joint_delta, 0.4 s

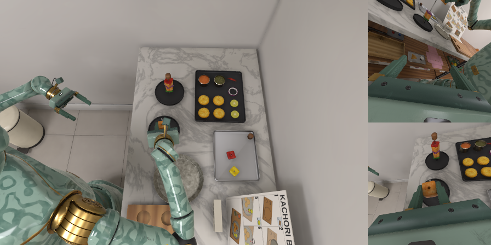R joints 17 63 -5 133 84 -71 -150, 473 -260 183, 65 44 -62, 56 -83 0, 31. L joints 29 51 -37 101 -78 72 -78, 415 149 68, -3 -94 -33, -92 -10 39, 110. Torso joints 315. Base. Camera 182 -487 1039, 36 16 -92, 43 -90 1

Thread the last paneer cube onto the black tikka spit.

R597450415465479460521496 B500500500
